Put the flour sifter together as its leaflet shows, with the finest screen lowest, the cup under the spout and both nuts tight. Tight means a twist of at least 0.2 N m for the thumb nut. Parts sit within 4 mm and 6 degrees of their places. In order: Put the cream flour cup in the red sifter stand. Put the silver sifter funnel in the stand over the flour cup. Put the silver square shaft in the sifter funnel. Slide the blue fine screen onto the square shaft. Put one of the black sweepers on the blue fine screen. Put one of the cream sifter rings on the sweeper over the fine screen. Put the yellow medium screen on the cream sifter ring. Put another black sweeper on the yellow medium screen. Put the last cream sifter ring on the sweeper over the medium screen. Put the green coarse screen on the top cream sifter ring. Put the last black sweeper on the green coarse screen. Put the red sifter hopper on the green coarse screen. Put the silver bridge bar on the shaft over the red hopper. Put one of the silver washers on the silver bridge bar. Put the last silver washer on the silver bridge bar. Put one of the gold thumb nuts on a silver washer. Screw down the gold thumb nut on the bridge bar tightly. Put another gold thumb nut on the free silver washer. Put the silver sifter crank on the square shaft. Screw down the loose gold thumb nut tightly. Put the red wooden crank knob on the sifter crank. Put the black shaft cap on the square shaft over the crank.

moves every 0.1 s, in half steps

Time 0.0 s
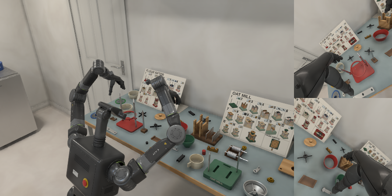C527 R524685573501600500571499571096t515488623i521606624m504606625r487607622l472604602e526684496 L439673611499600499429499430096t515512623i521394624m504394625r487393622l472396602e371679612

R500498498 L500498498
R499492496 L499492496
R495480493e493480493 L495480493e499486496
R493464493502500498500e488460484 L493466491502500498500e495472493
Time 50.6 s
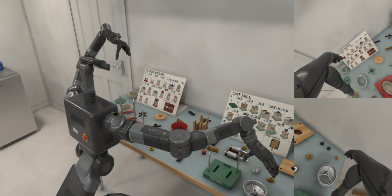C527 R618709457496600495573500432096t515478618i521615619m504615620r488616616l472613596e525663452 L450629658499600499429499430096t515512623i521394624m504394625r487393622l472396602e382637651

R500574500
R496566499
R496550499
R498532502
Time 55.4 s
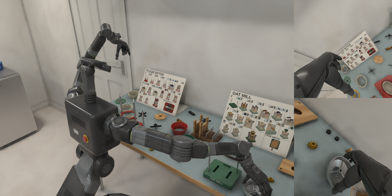C527 R618740457497600495574499432096t515487623i521603625m504602625r488598621l472598606e527670454 L450628658499600500429499430077t515512623i517395624m505446602r488446607l475432608e383637651

Ri499490503r500497501 Li498500500m502519463r502528451l505543452
Lr501506472
Ll500500481
Ri500488503m500492501r500499500 Lr500499497
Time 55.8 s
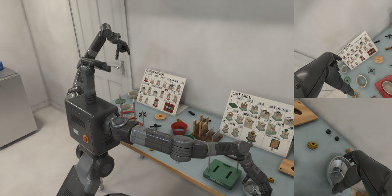C527 R618740457497600495574499432096t515487623i521604625m504602625r488597622l472598606e527670454 L450628658499600500429499430072t515512623i516395624m506457575r490460568l478461561e383637651

R498492502 L496502501t500495501i499505501r500499498l501500498
R498478502 L490506500t500489501i499511501e486502502
R498456502 L482514501498500498500t500488501i500511501e471504504
R498434502 L473520502497500495500t500487500i500512500e457508505
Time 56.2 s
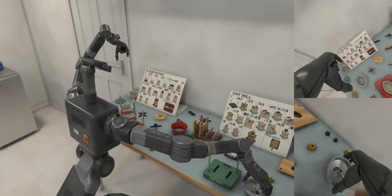C527 R618735457497600495574499432096t515487623i521604625m504603625r487598622l472598606e526670453 L449630658500600499429499430055t515501624i515406625m506457575r490460566l479461560e380638651

R496416501t498520505r500498500 L467528503495500495500t500488500i500513500e448514506
R496402499 L463532504495500495500t500487500i500513500e441516505
R498398500 L463536504495500495500t500486500i500513500e437518502
R498396502 L463536504493500495500t500488500i500511500
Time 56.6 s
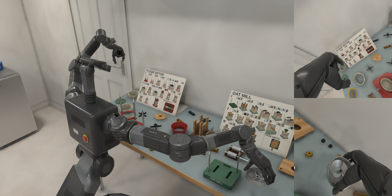C527 R618715457497600495574499432096t514487622i521603625m504602625r487598621l472598606e525667451 L442638658503600496429499430031t515485624i515422625m506457575r490460566l479461560e367641652

R498396502 L463536504493500495500t500491500i500505500
R500394502 L465534507495500495500t500498500i500504500
R493402509500498500500 L465536507495500495500t500498500
R479418519500494500500 L463536504493500495500i500505500l500500499
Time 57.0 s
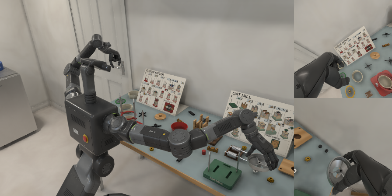C527 R617695458497600495574499433096t514487622i521603625m504602625r487598621l472598606e526663452 L435645658507599491429499430023t515480624i515427625m506457574r490460566l479461560e357648652

R460438536500490500500t501520505i499490503 L461536504493500493500t501487497i502514497m500500497r500500498l500500498
R443458554500484500500 L461536504495500493500t500498500i500502500m500499500r500501500l500500499
R433472566500480500500 L463536504495500495500t500501500i500496500
R428478572500478502500 L463536504495500495500m500500502r500500501l500500501
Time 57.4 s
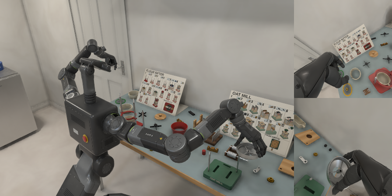C527 R605687469498600494582498442096t514487622i521604625m504602625r487597621l472598606e522664447 L428653658511599488429499430019t515477624i516430625m506456574r490460566l479461559e347655650

R426480573500478502500 L463536506495500495500
R426480573500478502500 L465536507495500495500
R428480574502478502500 L465538505493500495500
R429480576502478502500 L463538504493500495500
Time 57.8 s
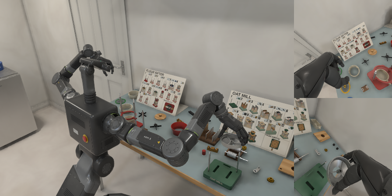C527 R590683483499600494590498456096t514487622i521604625m504602625r487597621l472598606e520667444 L420661659515597484429499430021t515478624i516427625m506457575r490460566l478461560e336661645

R427482576500478502500 L463538504495502495500
R427482576500478502500 L463538506495500495500
R428482574502476502500 L465538505495500495500
R428482574502476502500 L465538505495500495500
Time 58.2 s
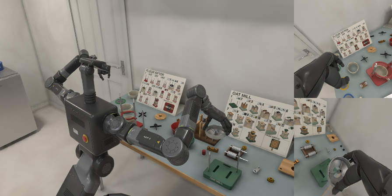C527 R575679498500600494596498471096t514487622i521604625m504602625r487597621l472598606e520666444 L413669659519596480428499430021t515478624i516427625m506457575r490460566l478461560e325666638

R430482574502478502500 L465536505495500495500
R430482574500478502500e513474518 L465536507495500495500
R428482574500478502500 L465536505495500495500e460516457
R427480576502478502500e516464527 L465536503495500493500
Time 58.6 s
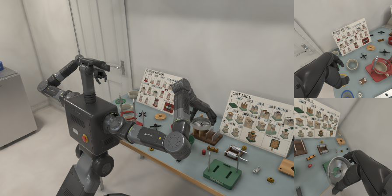C527 R559675512501600494599498486096t514487622i521604625m504602625r487597621l472598606e523662448 L406677660522595477428500430021t515478624i516427625m506457575r490460566l478461560e315668629

R444486558500482502500 L473530504495500495500e475518468
R473488530t499519505r501497500e504476511 L488510502
R494504509 Le502510500
R504496503502500502500e496492497
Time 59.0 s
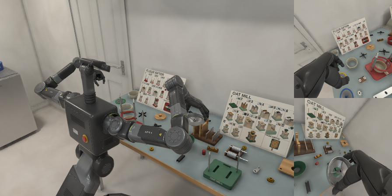C527 R553674518501600494600498492096t514487622i521603625m504602625r488597621l472598606e524658451 L403680660524594475428500430021t515478624i516427625m506457575r490460566l478461560e312670624

Ri500491503r501499501
hold
hold
hold
hold
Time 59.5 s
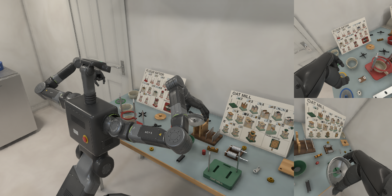C527 R554673518500600494600499492096t514486622i521603625m504602626r488597622l472598606e524658451 L403679660524594475428500430021t515478624i516427625m506457575r490460566l478461560e312670624

R504500501
R506502503 L504500503
hold
hold
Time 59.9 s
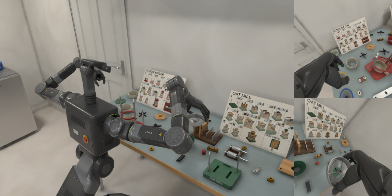C527 R554674518500600494600499492096t514486622i521603625m504602626r488597622l472598606e524658451 L403680660524594475428500430021t515478624i516427625m506457575r490460566l478461560e312670624

hold
R471494528500492500500 L486514502498500498500
R444488558500482500500 L473530504495500495500
R429488576500478500500t501520505i499492502r499500500 L465538507495500495500e472512459
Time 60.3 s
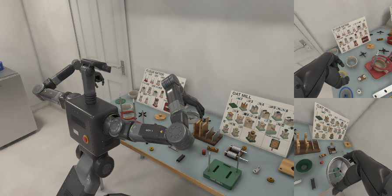C527 R547673525501600494600499500096t514486622i521603625m504602626r488597622l472598606e525655454 L400684660526593473428500430021t515478624i516427625m506457575r490460566l478461560e310671621

R431494578500480500500 L465538507495500495500
R433498576500482500500 L465536505495500495500
R433496576500480502500e508438552 L467536505495500495500
R434496575502480502500e496424550 L469536503495500495500e483512467
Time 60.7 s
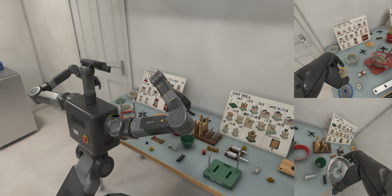C527 R532672541502600494599499515096t514486622i521603625m504602626r487597622l472598606e528644465 L392691661529591470428500430021t515478624i516427625m506457575r490460566l478461560e305673612

R434496573502482500500 L469534503495500495500
R434500575500482500500e498440566 L473530504495500495500
R433500576500480502500 L479522503
R435496579500480502500 L488514502498500500500
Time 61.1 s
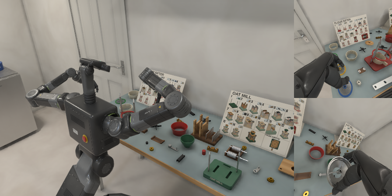C527 R517672557503600494596499528096t514486622i521603625m504602626r487597622l472598606e527631479 L387697661532589467428500431021t515478624i516427625m506457575r490460566l478461560e302675607

R435498577502480502500 L494508501498500500500
R435500577502482500500e485458583
R435498575502482500500
R434498575500480500500 L502498498
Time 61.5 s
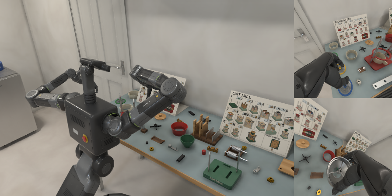C527 R502671573504600495591499541096t514486622i521603625m504602626r487597622l472598606e524622497 L386698661532588466428500431021t515478624i516427625m506457575r490460566l478461560e302675606

R434498575500480502500
R436498573502482502500e471476580
R435498575502482502500
R435498575502480500500
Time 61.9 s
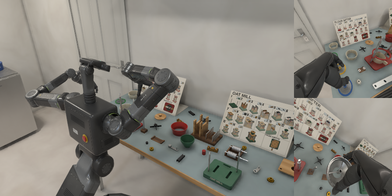C527 R487671588504600495585500553096t514486622i521603625m504602626r487597622l472598606e518617515 L386698661532589466428500431021t515478624i516427625m506457575r490460566l478461560e302675606

R435498575500480500500
R436498573500480500500e456490574
R434500573502482500500
R434500571502484500500
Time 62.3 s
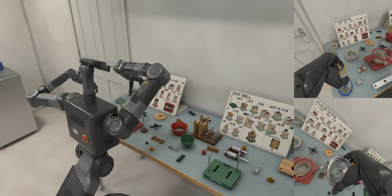C527 R473671604505600496577499564096t514486622i521603625m504602626r487597622l472598606e509615531 L386698661532589466428500431021t515478624i516427625m506457575r490460566l478461560e302675606

R434500571502486500500
R436504571502490500500
R439506565
R449508555e452518561
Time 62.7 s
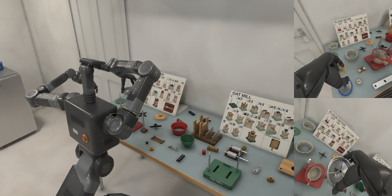C527 R459673618505600496573499568096t514487622i521603625m504602626r487597622l472598606e497617545 L386698661532589466428500431021t515478624i516427625m506457575r490460566l478461560e302675606

R459506542
R473506528t499519505i499493502r500499500
R483502518
R494500509
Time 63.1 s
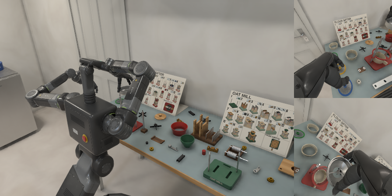C527 R453674624505600496573499568096t514487622i520603625m504602626r487597622l472598606e491619552 L386698661532589466428500431021t515478624i516427625m506457575r490460566l478461560e302675606

R500498502
hold
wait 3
R503498496 L502496498
hold
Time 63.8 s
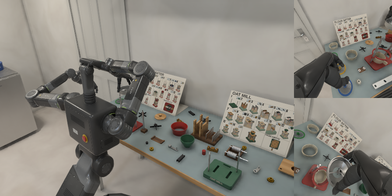C527 R453674624505600496573499568096t514487622i520603625m504602626r487597622l472598606e490619553 L386698661532588466428500431021t515478624i516427625m506457575r490460566l478461560e302675606

hold
hold
R504508499500500502500
R504520501501500504500
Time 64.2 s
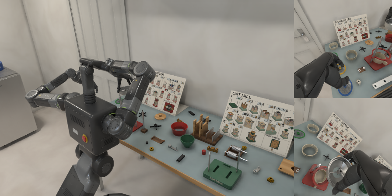C527 R453675624504600496573499568096t514487622i520603625m504602626r487597622l472598606e491619553 L386698661532588466428500431021t515478624i516427625m506457575r490460566l478461560e302675606

R506534501501500506500
R506546503503500507500
R506562501t501518505i500493502m501492501r500498500e523542520
R504568501502500502500e524554528
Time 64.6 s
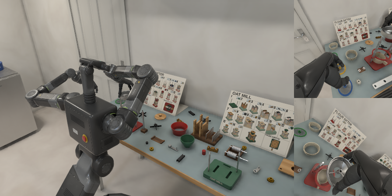C527 R453686624501600498573501568096t514486622i521603625m504602626r487597622l472598606e495625555 L386698661532588466428500431021t515478624i516427625m506457575r490460566l478461560e302675606

R502572500e524564530
R502572500e518564529
R502574498e516572527
R502570498e512568524
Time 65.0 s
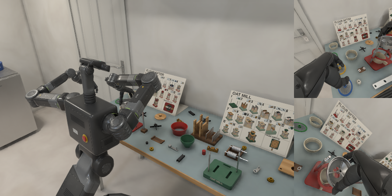C527 R453702624501600498573501568096t515487623i521603625m504602626r487597622l472598606e499638561 L386698661532589466428500431021t515478624i516427625m506457575r490460566l478461560e302675606

R500570498e513574522
R500562498e511576520 Le498496498
R501560496t499518505e509576518
R500540500
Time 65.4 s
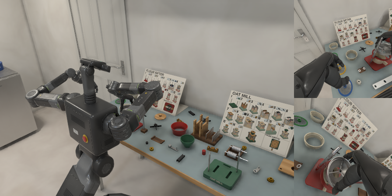C527 R453714624501600498573501568096t515487622i521603625m504601626r487597622l472598606e502654565 L386698661532589466428500431021t515478624i516427625m506457575r490460566l478461560e302675606

R500534498
R502518498
R502508498
hold
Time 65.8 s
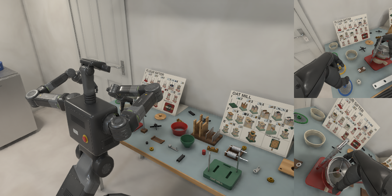C527 R453718624501600498573501568096t515487622i521603625m504602626r487597622l472598606e502657565 L386698661532588466428500431021t515478624i516427625m506457575r490460566l478461560e302675606

hold
R502500498e500514502
R502502498
R502504498e502526502
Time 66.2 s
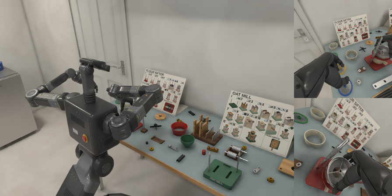C527 R453719624501600498573501568096t515487622i521603625m504602626r487597622l472598606e502659565 L386698661532589466428500431021t515478624i516427625m506457575r490460566l478461560e302674606

R502508498
R502508500
R502510500
R500510498
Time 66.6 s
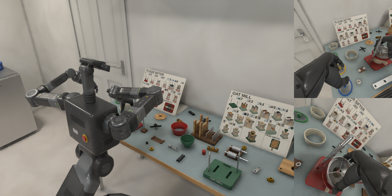C527 R453721624501600498573501568096t515487622i521603625m504602626r487597622l472598606e502662566 L386698661532589466428500431021t515478624i516427625m506457575r490460566l478461560e302674606

R500510498t498517504i500494501r500498500
R500508498
R502508498
R502506498
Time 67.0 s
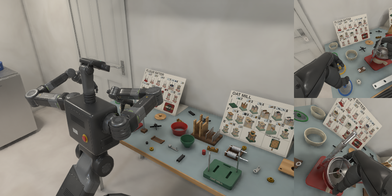C527 R453723624501600498573501568096t513486622i521602625m504601626r487596622l472598606e502663566 L386698661532589466428500431021t515478624i516427625m506457575r490460566l478461560e302674606

Rt500519504i500496501m500494500
hold
hold
R502502498t500509503i500498501m500497501r500499500
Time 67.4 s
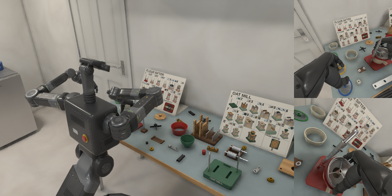C527 R453723624501600498573501568096t513486622i521602625m504601626r487596622l472598606e502663566 L386698661532589466428500431021t515478624i516427625m506457575r490460566l478461560e302674606

Rt500499500i500501500m500499500r500499500
R502500498500500502500m500501500r500501500l500501500
Rt500499499i500502499m500502500r500502500l500502499
Rt500498499i500502499m500502500r500503500
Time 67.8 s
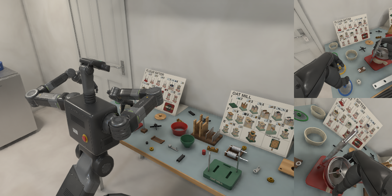C527 R453724624500600498573501568096t513484621i521603625m504603626r487597622l473598606e503664566 L386698661532588466428500431021t515478624i516427625m506457575r490460566l478461560e302674606

Rt500497498i500503499m500503500r500504500l500503498
Rt500492495i500512494m500511495r500513498l500510494
Rt501495496i500516491m500511494r500516495l499514491
Rt501498498i500513493r501514495
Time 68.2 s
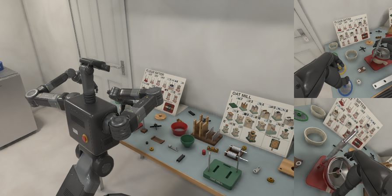C527 R453724624500600498573501568096t514477617i521615620m504613621r487612619l472609599e503664566 L386698661532588466428500431021t515478624i516427625m506457575r490460566l478461560e302674606

Rt502501500i500505497m500504498
Rt498502500i500498500
Rt500501500
Rt499500500
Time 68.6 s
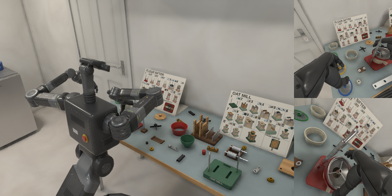C527 R453724624500600498573501568096t514479617i521615619m504615620r488616617l471613596e503664566 L386698661532588466428500431021t515478624i516427625m506457575r490460566l478461560e302674606

Rt502499500
hold
R502498500
R500488500e497502504
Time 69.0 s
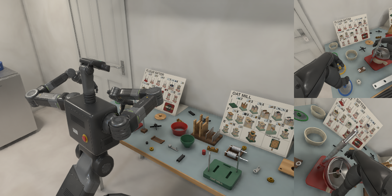C527 R453723624500600498573501568096t515479618i521614619m504615620r488616617l471613596e503664566 L386698661532589466428500431021t515478624i516427625m506457575r490460566l478461560e302674606

R500474500
R500454500
R502436502
R502424500
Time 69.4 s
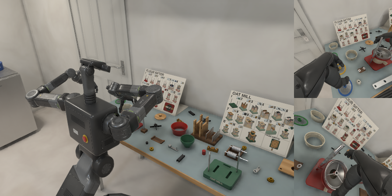C527 R453713625500600498573501568096t515479618i521614619m504615620r488616617l471613596e503660565 L386698661532588466428500431021t515478624i516427625m506457575r490460566l478461560e302675606

R502416498e489428490
R502412498e484406483 Le498500498
R502410498e481408481
R502416498e481422479
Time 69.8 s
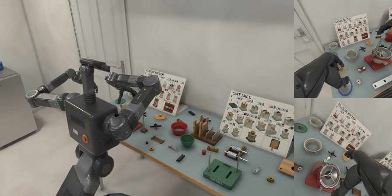C527 R453695625500600498573501568096t515479618i521615619m504615620r488616617l471613596e501644562 L386698661532588466428500431021t515478624i516427625m506457575r490460566l478461560e302675606

R507412497e480414471
R524436479500498500500e501428458
R543462460500496500500
R559480447502494500500
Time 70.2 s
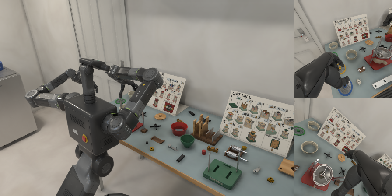C527 R459684620500600498572501570096t515479618i521615619m504615620r488616617l471613596e502630553 L386698661532588466428500431021t515478624i516427625m506457575r490460566l478461560e302675606

R566488444502492500500
R566494444500492500500
R561494445500494500500
R552494452500496500500
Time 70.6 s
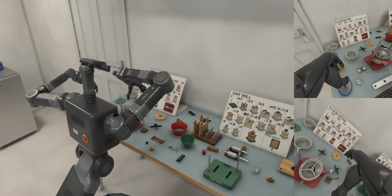C527 R472682608500600500568500573096t515479618i521615619m504615620r488616617l471613596e515631540 L386698661532589466428500431021t515478624i516427625m506457575r490460566l478461560e302675606

R542496462500496500500
R530498474
R519498483
R509498491
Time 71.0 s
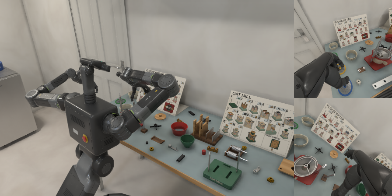C527 R477682603500600500567500574096t515479618i521615619m504615620r488616617l471613596e521632532 L386698661532588466428500431021t515478624i516427625m506457575r490460566l478461560e302675606

hold
hold
Ri500500501m500499500
Rt500502502i498498502m500481501r500491502l500499501
Rt500505504i496494504m500449490r500458500l502479510
